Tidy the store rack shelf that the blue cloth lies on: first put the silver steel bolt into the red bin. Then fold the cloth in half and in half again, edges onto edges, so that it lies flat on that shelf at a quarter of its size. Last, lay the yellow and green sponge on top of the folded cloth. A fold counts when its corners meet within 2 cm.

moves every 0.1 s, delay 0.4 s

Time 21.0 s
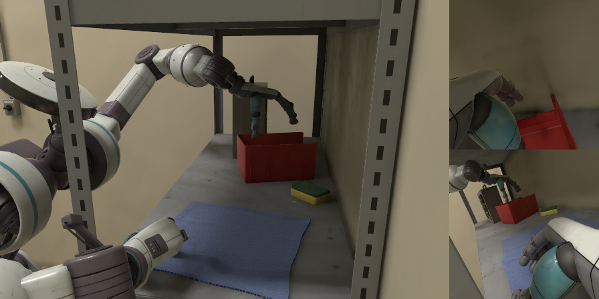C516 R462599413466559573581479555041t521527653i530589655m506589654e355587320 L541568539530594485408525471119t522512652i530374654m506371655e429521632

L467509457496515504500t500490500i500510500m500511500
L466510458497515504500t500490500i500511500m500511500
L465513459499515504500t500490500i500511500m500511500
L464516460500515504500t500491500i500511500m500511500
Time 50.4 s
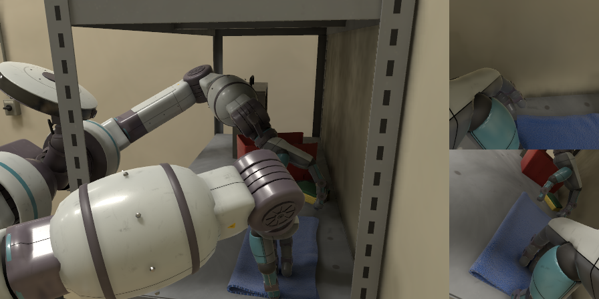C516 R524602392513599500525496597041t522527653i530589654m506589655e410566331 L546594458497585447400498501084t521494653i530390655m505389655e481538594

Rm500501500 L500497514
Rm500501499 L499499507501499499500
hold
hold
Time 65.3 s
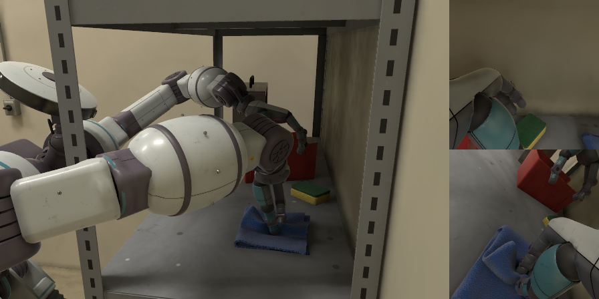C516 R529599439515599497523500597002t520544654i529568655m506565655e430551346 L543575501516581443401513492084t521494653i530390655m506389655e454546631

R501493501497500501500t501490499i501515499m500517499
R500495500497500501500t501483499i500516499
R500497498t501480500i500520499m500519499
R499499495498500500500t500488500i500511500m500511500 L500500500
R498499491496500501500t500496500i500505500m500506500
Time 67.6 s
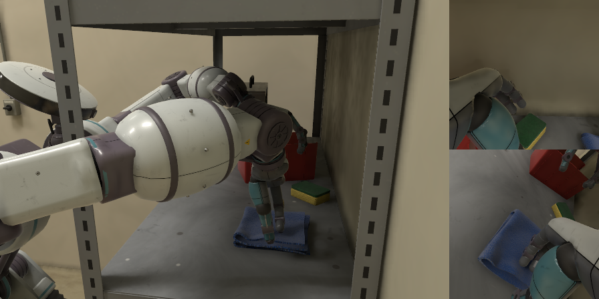C516 R525596423512597480522517596041t521527653i530589655m506589654e425546345 L543575501515581443401513492084t521494653i530390655m506389655e454546631

R500486501
hold
hold
hold
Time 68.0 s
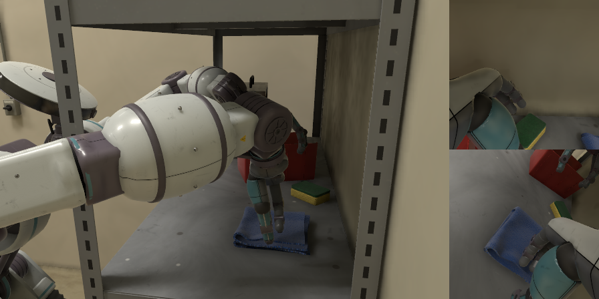C516 R524591418512597480522517596041t521527653i530589655m506589654e422545344 L543575500515581443401513492084t521494653i530390655m506389655e454546631

R499497497501503502500 L504502499501496501500
R498494493503506503500 L508504497503492501500
R495491484506509504500 L513506493504489500500
R492491474507511504500 L516507491505486500500
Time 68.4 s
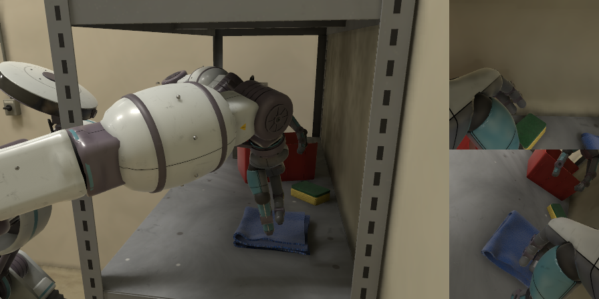C516 R524587418512597480522517596041t521527653i530589655m506589654e422544344 L543575501515581443401513492084t521494653i530390655m506389655e454546631

R488489463507513504500 L518509490506483501500e521481469
R485488456507514504500 L519510490506482501500
R484488453507514504500 L520512491506483501500
R483489452507513504500 L519514492505483502500
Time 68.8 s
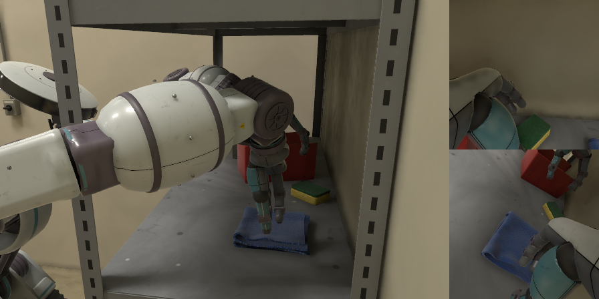C516 R523585415507598484529514595041t521527653i530589655m506589654e420545343 L546577500520583448402512482084t521494653i530390655m506389655e457542627

R482490452506512503500 L518517492504485502500
R482491451505512502500e469516484 L515518493504488501500
R483491452504511502500e471517486 L511517495503492501500
R483491452504511501500 L507515497502496501500
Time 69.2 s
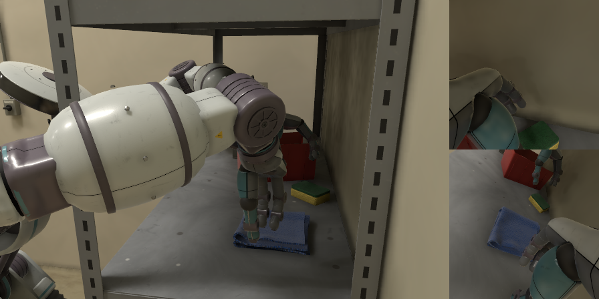C516 R516580399499600494547506588041t521527653i530589655m506589654e408548335 L555581497530587460409513460084t521494653i530390655m506389655e466534613

R482491453504510501500 L503510499
R482491453504510501500 L501504501500499500500
R482492454503509501500
R483493456503508501500
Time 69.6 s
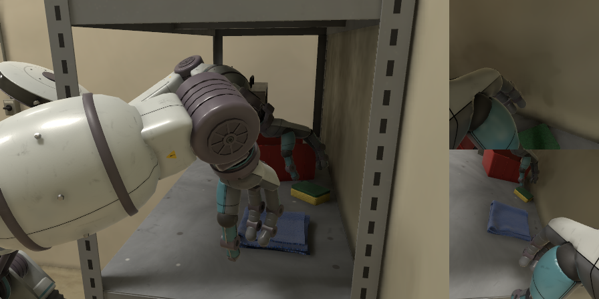C516 R509576378496600503561500579041t521527653i530589655m506589654e395555329 L561588494534589470417513446084t521494653i530390655m506389655e472530600

R486495462502507501500
R489495469502506501500 L500500500
R492497478501505501500
R494497485500503500500
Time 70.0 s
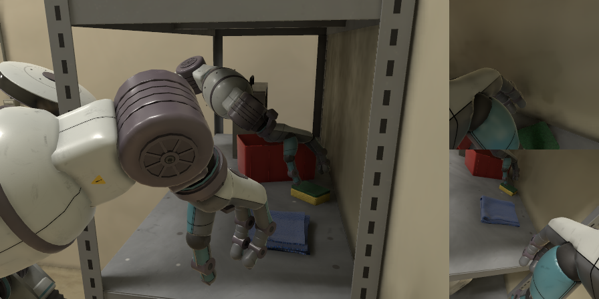C516 R501572359496599510572496569041t521527653i530589655m506589654e383560325 L562591494534590471418513444084t521494653i530390655m506389655e474531599

R497499492500502500500
hold
hold
R500500500
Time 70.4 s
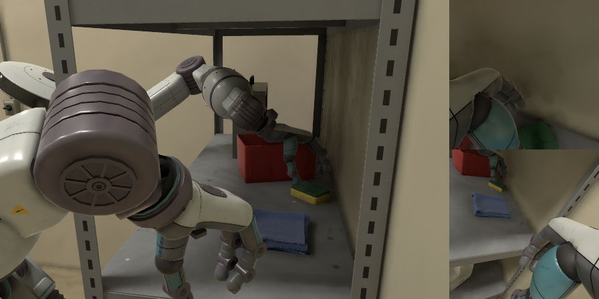C516 R496570345496599514578494562041t521527653i530589655m506589654e378563323 L562591494534590471418513444084t521494653i530390655m506389655e474531599

R500500500 L500500500
hold
L499499500
hold
hold
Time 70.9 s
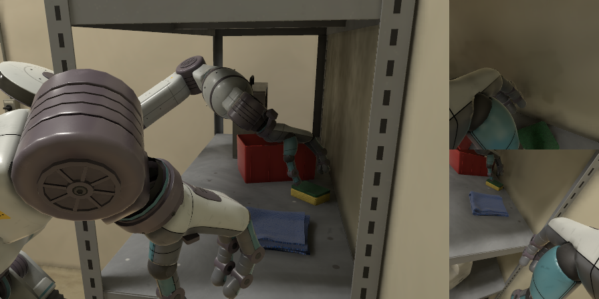C516 R495570343496599514579494561041t521527653i530589655m506589654e377564323 L562591494534590471418513444084t521494653i530390655m506389655e474531598

hold
L500505500
L500511500500501500500
L501518499500502500500
L501520499
L501520499500501500500
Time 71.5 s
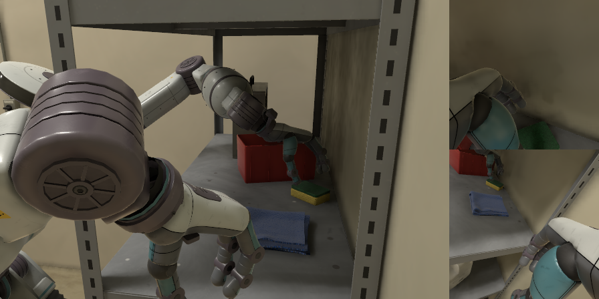C516 R495570343496599514579494561041t521527653i530589655m506589654e377563323 L562591494534590471418513444084t521494653i530390655m506389655e474531599

L501517498
L500513498500501500500e504507501
L500508499e503507502
L500504500
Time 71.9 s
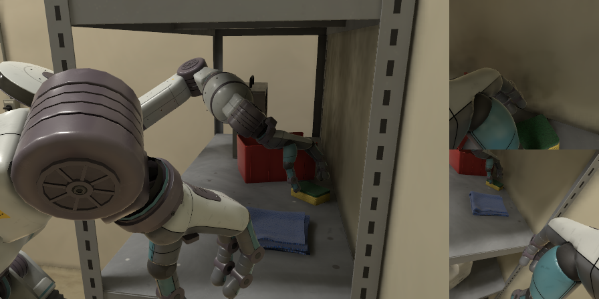C516 R495570343496599514579494561041t521527653i530589655m506589654e377564323 L562597493533590471417513446084t521494653i530390655m506389655e475533599

L500502500
hold
hold
Lt500495500i500504500m500503500
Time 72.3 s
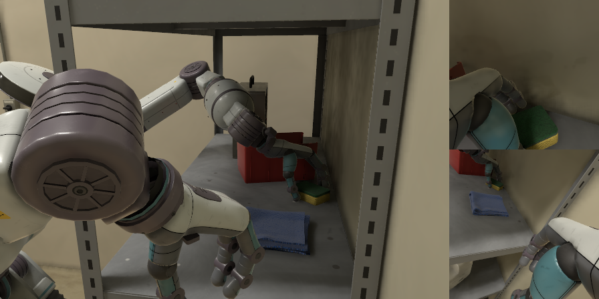C516 R495570343496599514579494561041t521527653i530589655m506589654e377564323 L562603493533590470416513447084t521494653i530390655m506389655e477536599

Lt500492500i500507500m500507500
Lt500489500i500510500m500510500
Lt499488500i500511500m500511500
Lt499488500i500511500m500511500
Lt499499500i500501500m500501500
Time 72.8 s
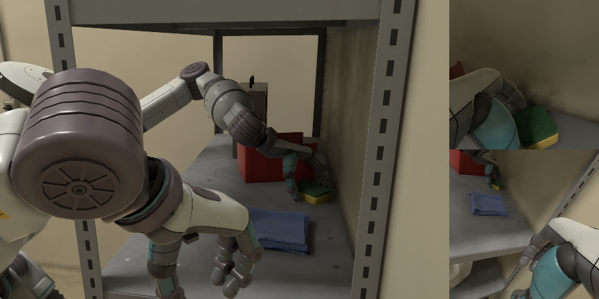C516 R495570343496599514579494561041t521527653i530589655m506589654e377564323 L562603493533590470416513447081t522493653i530392655m506391655e477536599

Lt500496500i500503500m500501500
Lt500496500i500503500m500501500
L500499500
L500496500m500502499
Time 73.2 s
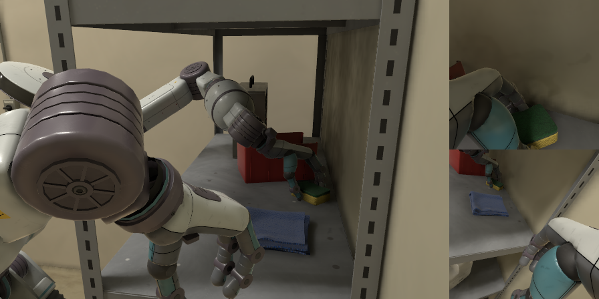C516 R495570343496599514579494561041t521527653i530589655m506589654e377564323 L562603493533590470416513447057t522482653i530403655m506403655e477536599

L500492500t500495499i499504499m500503499
L500487500
L500483500
L500480500t500496500
L500483500
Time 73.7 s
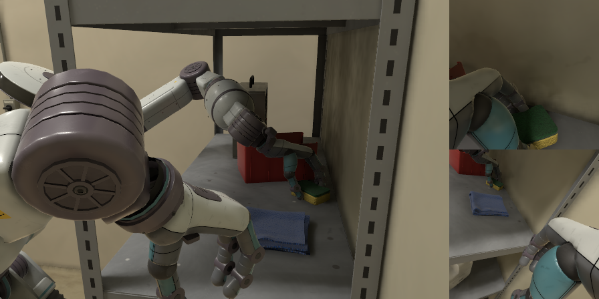C516 R495570343496599514579494561041t521527653i530589655m506589654e377564323 L562602493533590470416513447056t522481653i530404655m506404655e477536599

hold
Lt500496500i500503500m500502500
hold
hold
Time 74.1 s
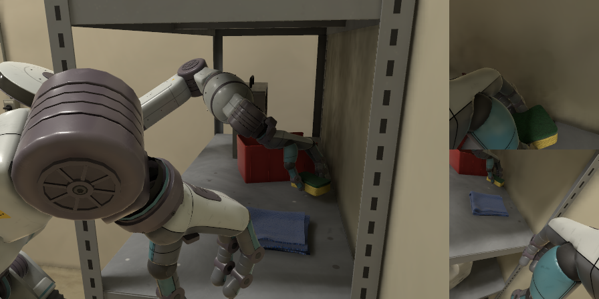C516 R495570343496599514579494561041t521527653i530589655m506589654e377564323 L562595493533590470416513447053t522479653i529406654m506405654e475533599

Lt500495500m500502500
L499499500500501500500i500503500
L495495496500504500500
L491492492500508500500t500495499i500504500m500502500
L487490486500512500500m500503499
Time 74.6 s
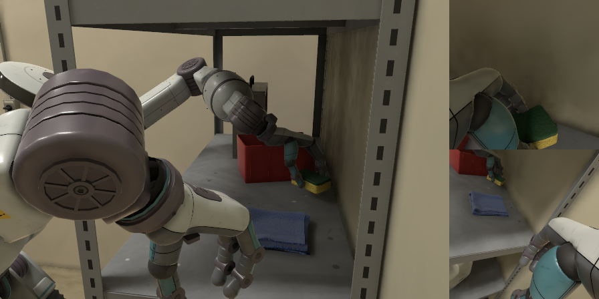C516 R495570343496599514579494561041t521527653i530589655m506589654e377564323 L562594493533590470416513447053t522479653i529406654m506405654e474532599

L484489480500515500500t500495499
L481489475500517500500
L481491472499519500500m500502500e499504505
L481493470499519500500e502506504
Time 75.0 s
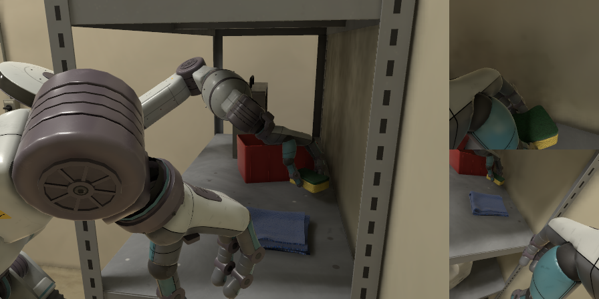C516 R495570343496599514579494561041t521527653i530589655m506589654e377564323 L560592491531590469413513452051t522478654i529407655m506406655e473532600

L482496469499519500500
L482497468499519500500
L482498467499519500500t500495500
L482500466500519501500
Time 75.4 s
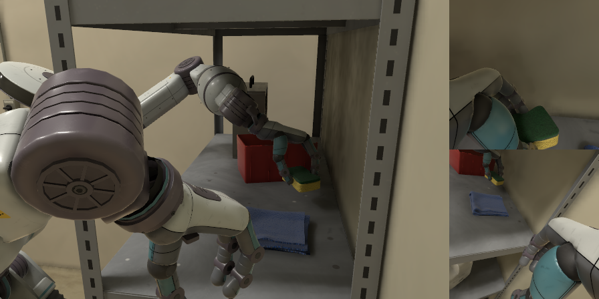C516 R495570343496599514579494561041t521527653i530589655m506589654e377564323 L552588481523590462404514474050t522478653i529408655m506407654e472532602

L483502465500520501500e510507491
L483505465499520500500i500504499e512510490
L484507466499519500500e513510488
L484510467499517500500i500503500m500502500
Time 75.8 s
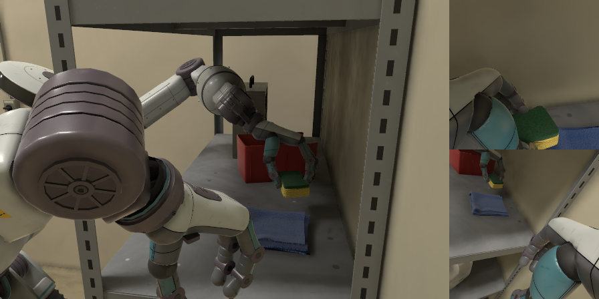C516 R495570343496599514579494561041t521527653i530589655m506589654e377563323 L544586467512590457401514501050t522478653i529408655m506407654e474533601

L485513470499516501500t500496499
L488517476499513501500
L492518482499509500500
L496517490499505500500t500497500
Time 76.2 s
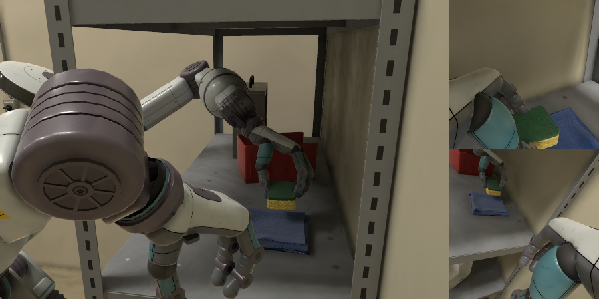C516 R495570343496599514579494561041t521527653i530589655m506589654e377563323 L536588453500590456405514528049t521477653i529409654m506407654e478535596

L498512496
L499507499
hold
hold
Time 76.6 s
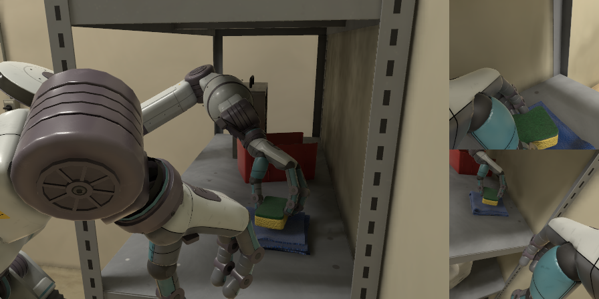C516 R495570343496599514579494561041t521527653i530589655m506589654e377563323 L530594442491590456412513546050t521478653i529408655m506407655e483539590

hold
Lt500497500i500501500m500500499
Lt500503500i500494500m500494500
Lt500510500i500487500m500488500
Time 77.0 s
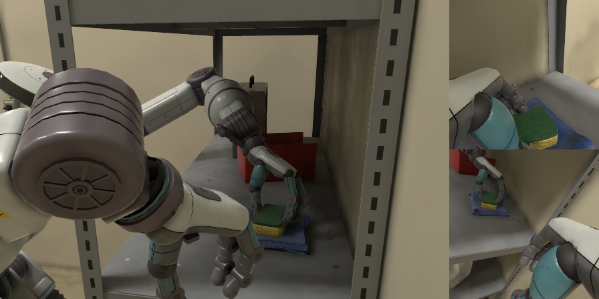C516 R495570343496599514579494561041t521527653i530589655m506589654e377563323 L530597441490589456413514547051t521479653i529408655m506407655e484540589

Lt500511500i500486500m500487500
Lt500510500i500489500
Lt500505500i500496500
hold
hold
